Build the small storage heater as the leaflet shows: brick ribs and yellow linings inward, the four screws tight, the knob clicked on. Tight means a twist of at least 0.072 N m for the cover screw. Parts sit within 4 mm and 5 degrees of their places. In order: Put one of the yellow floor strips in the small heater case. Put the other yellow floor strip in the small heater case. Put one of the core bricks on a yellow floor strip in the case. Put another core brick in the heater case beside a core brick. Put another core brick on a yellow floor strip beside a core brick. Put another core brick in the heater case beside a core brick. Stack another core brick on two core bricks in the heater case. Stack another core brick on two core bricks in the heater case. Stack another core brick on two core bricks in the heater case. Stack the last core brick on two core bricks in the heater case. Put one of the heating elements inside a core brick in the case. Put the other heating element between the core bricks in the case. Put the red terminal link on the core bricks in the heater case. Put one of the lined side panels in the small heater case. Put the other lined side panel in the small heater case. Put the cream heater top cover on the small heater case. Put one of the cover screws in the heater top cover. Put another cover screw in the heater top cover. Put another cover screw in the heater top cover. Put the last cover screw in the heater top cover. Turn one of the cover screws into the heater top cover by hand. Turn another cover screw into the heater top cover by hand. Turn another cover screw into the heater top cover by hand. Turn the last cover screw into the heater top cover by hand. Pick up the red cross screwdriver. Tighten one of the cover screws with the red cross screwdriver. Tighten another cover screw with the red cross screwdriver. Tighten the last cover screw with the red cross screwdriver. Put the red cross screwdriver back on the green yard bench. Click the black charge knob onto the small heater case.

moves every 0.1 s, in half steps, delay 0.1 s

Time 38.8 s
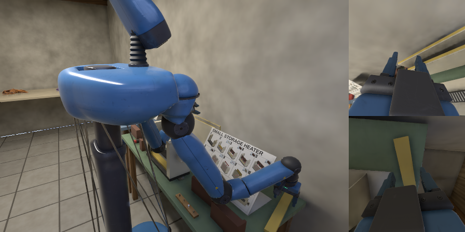C519 R635667428519596519573499432069e549633403 L543598575565545561513573432049e474638510

hold
hold
R500494498
hold
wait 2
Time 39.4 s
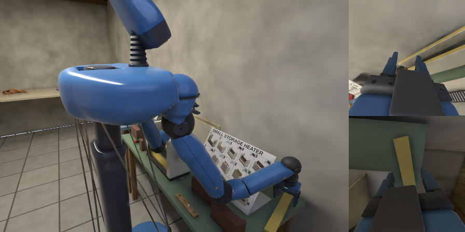C519 R635667427519596519573499432074e549633402 L543598575565545561513573432049e474638510

R500496500500500500503
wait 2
R500514502500500502500
R503532504500500502495
R502526502
R500512500
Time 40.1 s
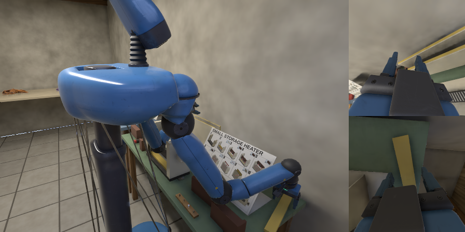C519 R636671428518597519573500432077e549633402 L543598575565545561513573432049e474638510

R498502500500500500504
hold
R500496500500500500460
R500496500500500500460
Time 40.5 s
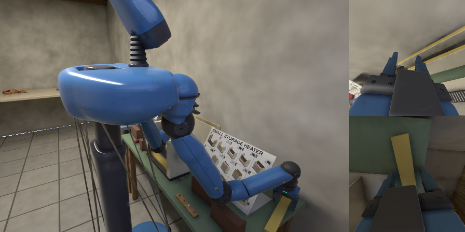C519 R636673428518597519573500432071e549634402 L543598575565545561513573432049e474638510

R500494500500500500460
R500494500500500500460
R500494500500500500490
R500488498500500500490
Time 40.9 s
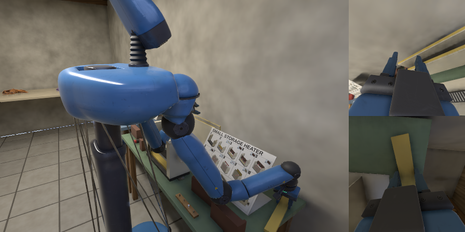C519 R636673428517597519573500432040e549634402 L543598575565545561513573432049e474638510

R500478498500500500490
R500464500
R500454500
R500458500
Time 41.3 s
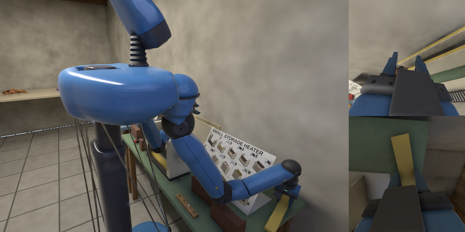C519 R636670428518597519573500432040e549633402 L543598575565545561513573432049e474638510

R500466500
R498480500
hold
hold
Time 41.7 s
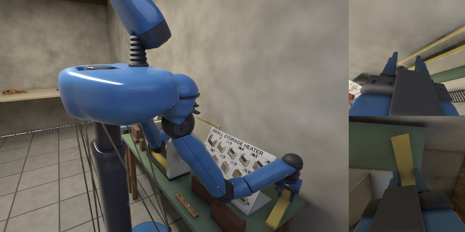C519 R636663428518597519573500432040e551632403 L543598575565545561513573432049e474638510

hold
R500494500498500500500
R500492500 L500492500
R500486500e500492500 L500486500e500492500
R500476500e500480500 L500476500e500482498
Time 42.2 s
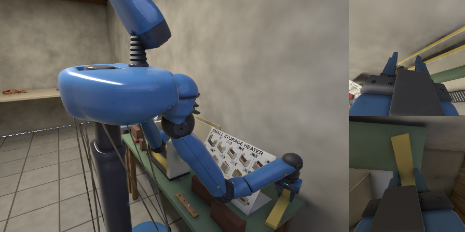C519 R636663428517597519573500432040e551632403 L543598575565545561513573432049e474638510

R500466498e500470500 L498468498e498472498
R498458498e500464500 L498460498e500464500
R498452500e500460500 L498452500e503458504
R500444500e504458499 L500444500e507454507
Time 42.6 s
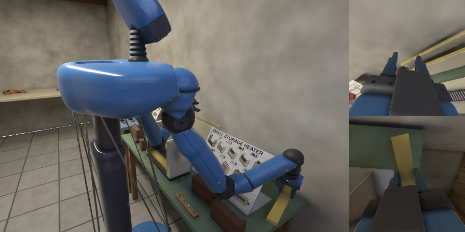C519 R636657428518597519573500432040e551626403 L543591575565545561513573432049e474632510

R500446500e504458499 L500446500e507456507
R500452500e502460500 L500454500e502460502
R500458500e500460500 L500460500e498462498
R500458500e500460500 L500458500e498462498
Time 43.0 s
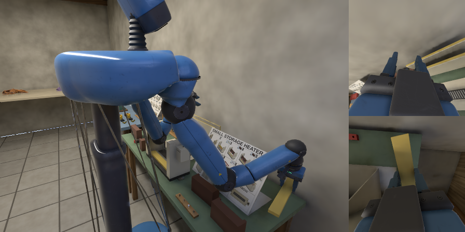C519 R636646428517597519573500432040e552617403 L543581575565545561513573432049e475622511

R500456500e500460500 L498456500e500460500
R500456500e500460500 L498456500e500460498
R500454500e500460500 L500456498e500460498
R498456498e500460500 L500458498e500460498
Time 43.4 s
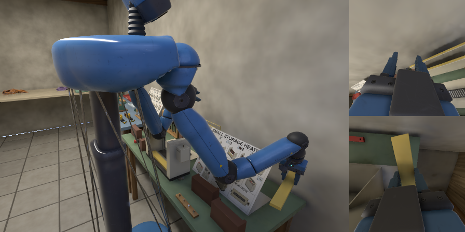C519 R636638428518597519573500432040e552608403 L543572575565545561513573432049e475614511

R500454498e500460500 L500454500e500460500
R500456500e500460500 L498456500e500460500
R500454500e500460500 L498456500e500460500
R498454500e500460500 L500454500e500460500
